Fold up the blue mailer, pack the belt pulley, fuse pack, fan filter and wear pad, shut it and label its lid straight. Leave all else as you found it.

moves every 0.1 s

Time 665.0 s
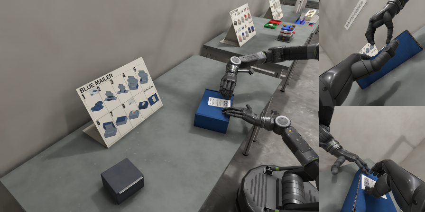C537 R590666491478581445471441425044t515517624i521576626m504577625r488576621l473579610e676637563 L593686467433568531561573470060t616458549i526385620m508382624r487386620l469388597e660680369

Li505501500m500509503r502498497
Li497500500m497508503
Li489499499m493509502r499500499
Li488496498m492510502r498501501
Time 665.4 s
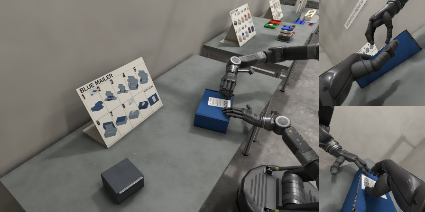C537 R591666491478581445471441425044t515517625i521576626m504577625r488576621l473579610e676637563 L593686467434568531561573470063t616458549i526382619m505379623r488383616l469388597e660680369

Li488495496m493510502r497503503
Li488494495m496512503r498507506
Li494494496m499514504
R498507494 L497507498i503499499m502516505r501509505
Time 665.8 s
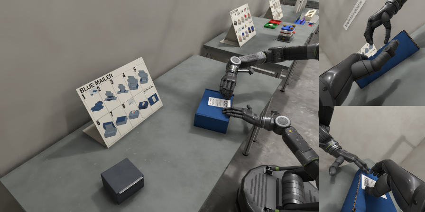C537 R591666491478581445471441425044t515518625i521576626m504577625r488576621l473579610e676637563 L594687468434569531561573469065t616458549i513378615m500378621r485382618l469388597e660680369

R498507493 L497509498i508504504m505517506r502512505
R498507492 Li508505504m508516506r504511504
R498508492t499494500 Li505503502m508516506r503508502
Li503503502r502504500
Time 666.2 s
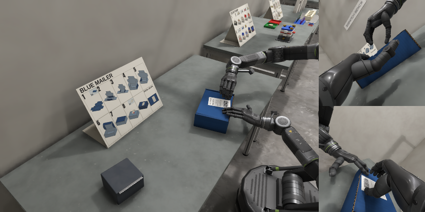C537 R590666490478581445471441425048t515514625i521576626m504577625r488576621l473579610e676637563 L593686467433568530561573470063t616458549i521381618m506379623r489384619l469388597e660680369

R498509493t500497500 Li503504502m504516505r499502499
R498509492t500499500 Li503505503m501517505r497503500
Li502506503m499518504r495505501
Rt500502501 Li501507503m497517504r494507502
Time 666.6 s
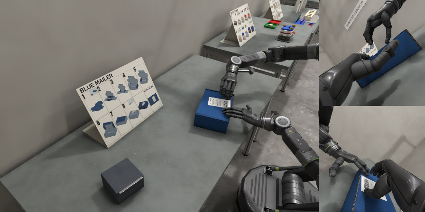C537 R590666490478581446471442424049t514512624i521576626m504577625r488576621l473579610e676637563 L593686467433568531561573470063t616458549i523382619m506379623r487384617l469388597e660680369

Rt500503501 Li501508504m496517504r494507504
Rt500504501 Li500508503m496517504r496507505
Rt500504500 Li500507504r500507505
Rt501505500 Lm498516504r503507504
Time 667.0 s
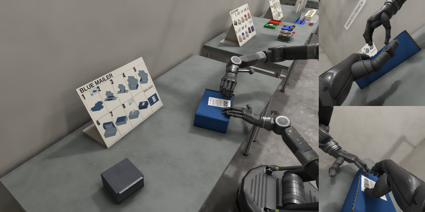C537 R590666490478581446471442424048t514513625i521576626m504577625r488576621l473579610e676637563 L593686468433568531561574470061t616458549i522383619m502381623r483385619l469388597e660680369

Rt501505500 Li502506504m500514505r507506503
Rt501506500 Li502506503m502513505r509507502
Rt501507500 Li503505503m503513505r510506501
Rt501508500 Lm503512504r509502499
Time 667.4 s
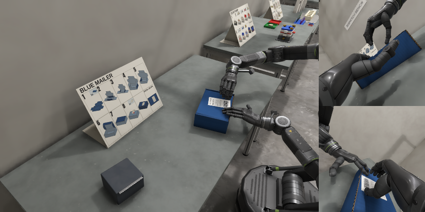C537 R590666490478581446471442424048t515514624i521576626m504577625r488576621l473579610e676636563 L593686467433568531561574470061t616458549i523384620m504381623r490385619l469388597e660680369

R497508491 Li501504502r504500498
R497508490t501509500 Li499504502m500512504r498500498
R497508488t501510500 Li498505502m499513503r491502499
R498508489t501509500 Li498504502m499514503r488504501
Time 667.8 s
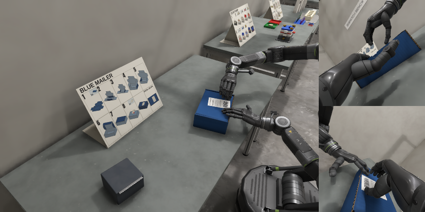C537 R590666489478581446471442424046t515515625i521576626m504577625r488576621l473579610e675637562 L593686467433568531561573471063t616458549i521382618m503379623r489383616l469388597e660680369

R498507490t501509500 Lm501514503r489505503
R498507490 Li503506503m505515504r491508505
R498507489t501509499 Li505507504m508516505r497508505
R498507489 Li508507504m511517506r504507505
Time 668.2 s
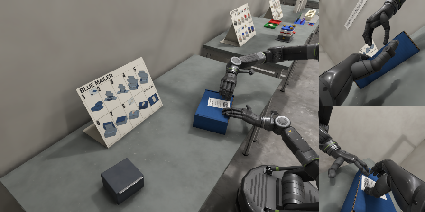C537 R590666488478581446471442424046t514515625i521576626m504577625r488576621l473579610e675637562 L593686467433568530561573471063t616458549i521382618m502380622r479384618l468389597e660680369

Rt502510499 Li508509504m511516506r510508505
Rt502512499 Li507506503m511515506r512509504
Li504504502m508514505r512509503
R498508491t503514499 Li499503502m503513504r511507501
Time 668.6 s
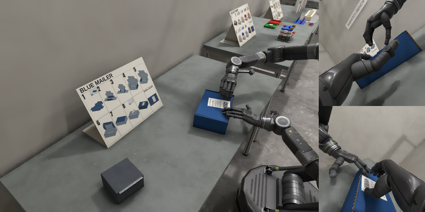C537 R590666488478582446470442424047t514514624i521576626m504577625r488576621l473579610e675637562 L593686466433567530561574472062t616458549i528383619m509381624r489385620l469388597e661680369

Rt503515499 Li493501500m498512502r508502499
Li489499499m493509502r501498497
Rt503516499 Li488500499m491508501r492497497
Li491502500m492511502r488499498
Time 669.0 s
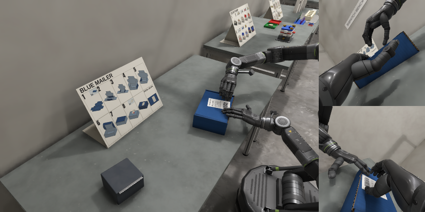C537 R589667488478581446471442424042t515519625i521576626m504577625r488576621l473579610e674637562 L593687467433568530562573471065t616458549i517380617m501377621r490381616l469388597e661680369

Li498505503m497514504r488504501
Li508508505m505518506r491509504
Rt502506499 Li512511506m512516506r497511506
Rt501505499 Li512508505m512515507r504508506
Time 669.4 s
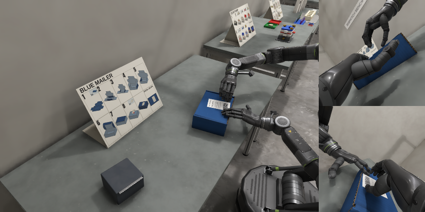C537 R589667487478581445471441425038t516523624i521576626m504577625r488576621l473579610e675638561 L593686467433568530562573471063t616458549i518382618m497380622r479384617l468389597e661680369

R499501497t501503499 Li512504503m512514506r511507505
R499498500t501503499 Li512499500m511514506r512508505
R499495502t502502499 Li511497498m511514505r512509503
R498492502t502501499e500494503 Li504497498m510515504r511509502
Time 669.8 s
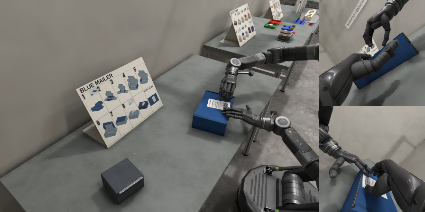C537 R589667487478581445471441425039t515523624i521576626m504577625r488576621l473579610e675638562 L593686466433568530561574472063t616458549i529382619m507379623r488383620l469388597e661680369

R497493501t500496500 Li494496498m503515504r506503499
R495495498t499494501 Li488497498m497513503r500500499
R493499494t498494501 Li488498498m489512503r492500499
R490500490 Li493503501m488513503r488502500
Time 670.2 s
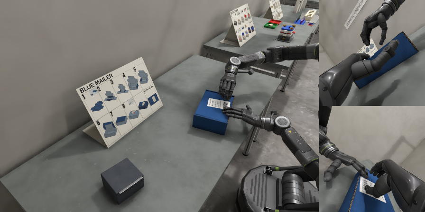C537 R588664486478580444471440425042t516519624i521576626m504577625r488576621l473579610e673636561 L593687467434568531561573470066t616458549i522378616m508377622r491381617l469388597e661680369

R491503491 Li499504502m489517504r488506501
R493505494 Li503506504m490520505r489511503
R495507497 Li507508505m493520506r494514505
R495506497 Li509508505m496518506r500511506
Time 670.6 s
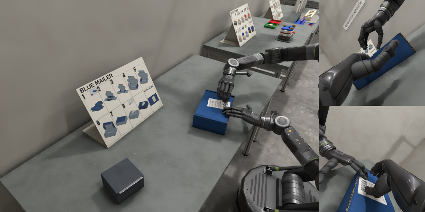C537 R585666484478580444471440425044t515518624i521576626m504577625r488576621l473579610e671638559 L593687468434568531561573468064t616458549i522381618m498379621r479384617l468389597e660680369

R492504497 Li508509505m503516506r507507505
R488503496 Li505510505m507516506r512507505
R485502495 Li500509504m510516505r512507504
R483502495t499496501 Li495509504m509515504r512507503
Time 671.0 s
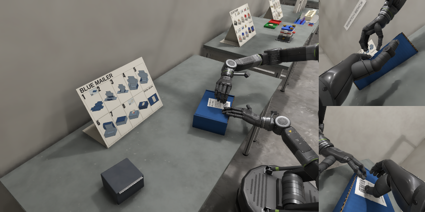C537 R582667482478580444471440425041t516520624i521576626m504577625r488576621l473579610e667638556 L593686467433568531561574470061t616458549i529384619m505381624r488385620l469388597e660680369

R484502496 Li488508503r510507502
R485502497t498495501 Li488502501m503513503r505505500
R486502498 Li488497498m499512503r497499498
R487502499t497494500 Li489493494m496510502r488496497
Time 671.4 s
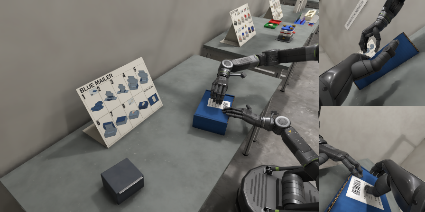C537 R576666481478580444471440425041t517520624i521576626m504577625r488576621l473579610e663638552 L593686467433568531561573470062t616458549i519383619m507380623r494384618l469388597e660680369

R488503501t497493500 Li493493495m494511503r488498497
R488503502t496493500 Li500492495m494514503r488503499
R486502503t496492500 Li507497499m496517505r491507502
R485502504e490496492 Li508504503m499518506r496511506
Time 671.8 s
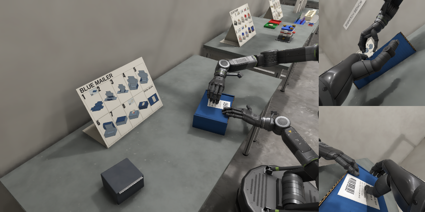C537 R572666482478580444471440425041t517520624i521576626m504577625r488576621l473579610e659637549 L594687468434569531561573469068t616458549i517375614m501377621r480382615l469388597e660680369

R486503504t495491501e490495492 Li506507505m501516506r503507506
R487503504 Lm504515506r510506505
R489503503 Li501506503m505515506r513507505
R490504503t495491500 Li501509505m505515506r512510505
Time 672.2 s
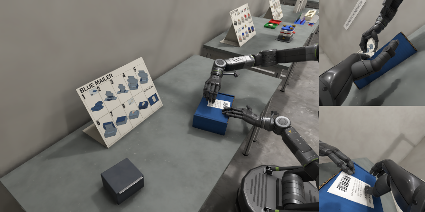C537 R568666483478580444471440425042t516519625i521576626m504577625r488576621l473579610e656635546 L593687467434568531561573469064t616458549i523380618m505378622r486382618l469388597e660680369

R493504502 Li500511505m503516506r512513505
Rt494491500 Li499511505m500517505r507511503
Li497511505m497517505r502505501
Rt494491500 Li496509504m494516504r494499498
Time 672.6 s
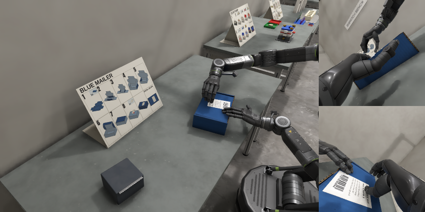C537 R566666483478580444471440425043t516518624i521576626m504577625r488576621l473579610e655635545 L593686467433568531561574470061t616458549i523384620m507380623r494384619l469388597e660680369

Li496508503m493515503r488497497
Li497506503m493514503r487497496
Li500505502m495513502r489501498
R498502501t496486500i500504500m500504500r500504500l500504500 L499508498i503499500m497513503r500502501
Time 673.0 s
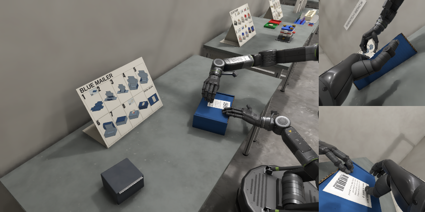C537 R566666483478580444471440425043t514519624i521576626m504577625r488576621l473579610e655635545 L593686468434568531561573469062t616458549i519384619m501380622r480382616l468388597e660680369

R498496502t496479499i500510500m500509500r500510500l500510500 L498502498i507496498m500513503r506502503
R499487502t496471497i500514500m500514500r500515500l500513499 L498493498i510493496m503513505r507502503
R501478503501501500500t498466495i500517500m501517500r500517500l500513496 L498481499i510493495m504514505
R505471504501503499500t501469492i500517499m501518500r500516500l500513494 L498470499499498497500i501498499m505511505e489500506
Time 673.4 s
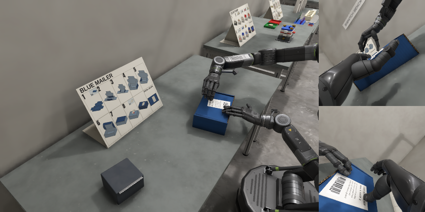C537 R566663483478580444471440425074t511498624i521588626m503587625r488588622l472590609e655633547 L593684467435570531562572468061t616458549i527380618m503385624r486384618l469388597e659680369

R511468506502505499500t503488497i500513499m500516500r500513500 L497463497499498496500i495503501m504500501e485500508
R518471510502507498500t504503502i500508499m500510500 L496463495499498496500i494504502m500491497e484500510
R524473514502508498500t503510504i500505499r500506500l499507497 L493465493499497496500i496503501m497489496e483500511
R527476516502508498500r500504500l499506497 L490466492499497497500m497492497
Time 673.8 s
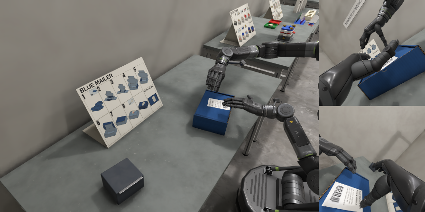C537 R572650487475583449463443426096t514484621i521605625m504606625r488604622l473599605e662626558 L591670465438574527567567470060t616458549i523382618m506384625r486385619l469388597e653680373

R527479517503507498500t501504502l499505497e528478529 L487470489499497496500
R523484515503506498500e523480523 L488476489499497496500i499501501m499498499
R513490508e514488513 L493486492
R505497502 L498495497i500500501
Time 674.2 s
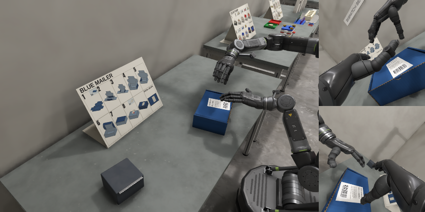C537 R580644494473585454455447428096t515488623i521606624m504606625r488607622l473601604e672619567 L587660462441577524571564471062t616458549i522383619m504380623r486385619l469388597e646679376

hold
hold
Rl499504498
Li500498499
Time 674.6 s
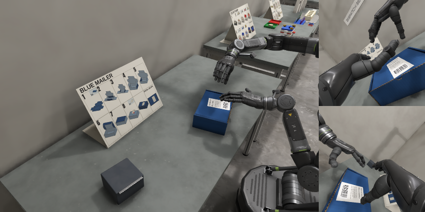C537 R580644493473585454455447428096t515488623i521606624m504606625r488607622l473601604e672619567 L586660462441577524571564471061t616458549i522385620m504380623r486385619l469388597e646679376

hold
R501499500
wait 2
L501499500
hold
Lt499504506i499507503m500510502r501509502l501504503
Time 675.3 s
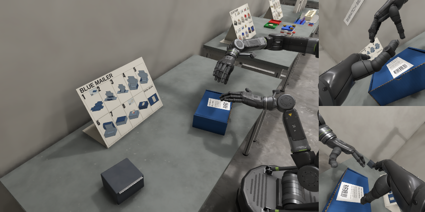C537 R581644494473585454455447428096t515488623i521606624m504606625r488607622l472605602e672619567 L587660462441577524571564471062t616458549i522383619m504380623r486385619l469388597e646679377

R508495504501502500500 L495494494500499499500t490522532i499511505m500514502r501508503l503506505
R517489510502504499500 L487486487500498497500t470537553m500512502l503506504
R524485516502506499500 L480480480499497496500t442542560l502504503
R526486517502506498500 L478479477499497496500t414534545l501501501
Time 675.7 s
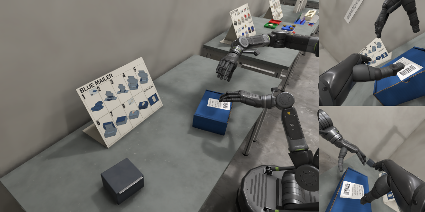C537 R586640497472586457452449429096t515488623i521606624m504606625r488607622l472605602e678615571 L582656458443579522574561473085t589493601i521393624m504393625r487393622l471395601e642677376

R527487518502506498500 L477481476498497496500t430519522
R526488518502506498500e531481514 L478482475499497495500t458508506e476486492
R527488519502506498500 L478482475499497495500
R528488519503506498500 L479482475499496495500t493501500l501500500
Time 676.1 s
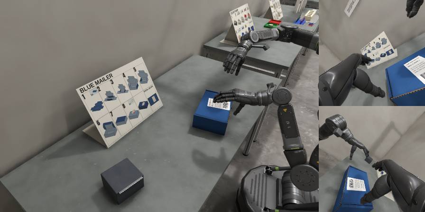C537 R596636505470588462444452433096t515488623i521606624m504606625r488607622l472605602e691608577 L573649448447583519579556475096t520513623i521394624m504394625r487393622l471396602e632672373

R528490519503506498500 L480483476498496495500l501500500
R529491521503506498500 L480484475498496495500
R529493522502506498500 L480485475499496496500
R529495522502506499500 L480486475499496496500
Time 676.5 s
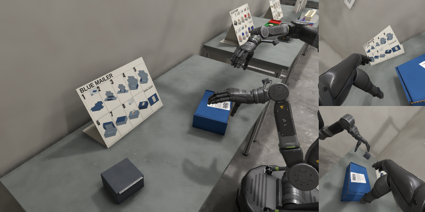C537 R608633514469590468437456436096t515488623i521606624m504606625r488607622l472605602e705605580 L565643438452587514584550478096t516513623i521394624m504394625r487393622l472396602e625667371

R525497519502505499500 L482487478499497496500
R520498515502504499500 L486490483499498497500
R512499508 L491494489499499498500
R505499503
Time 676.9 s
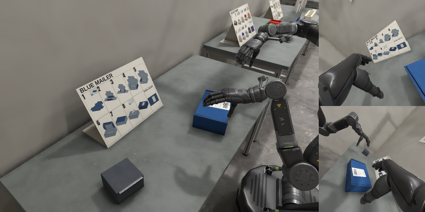C537 R616632520468591472433458439096t515488623i521606624m504606625r488607622l472605602e717604581 L559639431456589512587546480096t516513623i521394624m504394625r487393622l472396602e621663369

hold
R500499500500500499500
hold
hold
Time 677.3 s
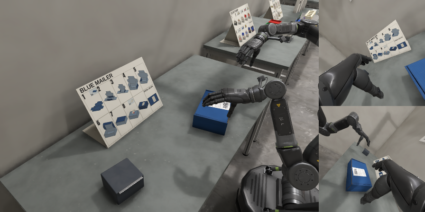C537 R616632521469591472433458439096t515488623i521606624m504606625r488607622l472605602e717604581 L559639431456589511587545480096t516513623i521394624m504394625r487393622l472396602e621663369

hold
hold
L500499499
hold
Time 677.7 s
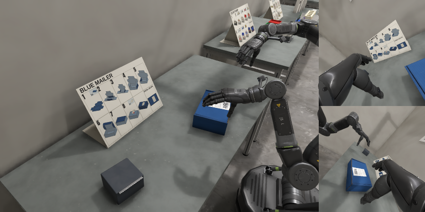C537 R616632521469591472433458439096t515488623i521606624m504606625r488607622l472605602e717604581 L559639431456589511587545480096t516513623i521394624m504394625r487393622l472396602e621663369

hold
hold
hold
hold
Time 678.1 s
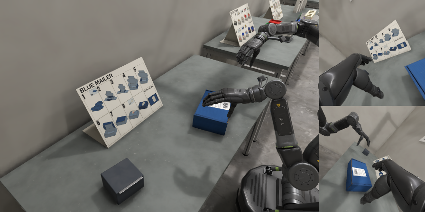C537 R616632521469591472433458439096t515488623i521606624m504606625r488607622l472605602e717604581 L559639431456589511587545480096t516513623i521394624m504394625r487393622l472396602e621663369

done
